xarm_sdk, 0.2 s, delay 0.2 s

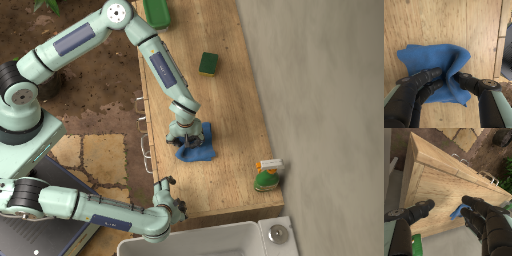R 646 296 882, -20 59 -78, -87 27 42, 60, tips 0 -42 176, 15 40 178, -15 40 178. L 546 491 845, 0 1 -100, -71 -71 -1, 24, tips 0 24 177, 15 -23 178, -15 -22 178. Camera 1002 -119 2509, -25 36 -90, 81 59 1
right.set_servo_cartesian([645.7, 296.3, 882.3, 151.7, 27.0, -121.1])
right.set_gripper_position(333)
right.move_thumb(0.0, -41.9, 176.4)
right.move_index(15.2, 40.1, 178.1)
right.move_middle(-15.2, 40.4, 177.9)
left.set_servo_cartesian([545.6, 490.8, 844.8, -179.6, 0.1, -45.0])
left.set_gripper_position(132)
left.move_thumb(0.0, 23.8, 176.9)
left.move_index(15.2, -22.6, 177.8)
left.move_middle(-15.2, -22.0, 178.0)

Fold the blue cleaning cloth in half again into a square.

right.set_servo_cartesian([645.9, 296.7, 881.9, 151.6, 27.0, -121.1])
right.set_gripper_position(336)
right.move_thumb(0.0, -42.4, 176.4)
right.move_index(15.2, 40.3, 178.1)
right.move_middle(-15.2, 40.6, 177.9)
left.set_servo_cartesian([549.1, 495.0, 842.2, -179.9, 0.1, -45.0])
left.set_gripper_position(52)
left.move_thumb(0.0, 15.9, 176.6)
left.move_index(15.2, -15.5, 177.8)
left.move_middle(-15.2, -14.3, 178.0)
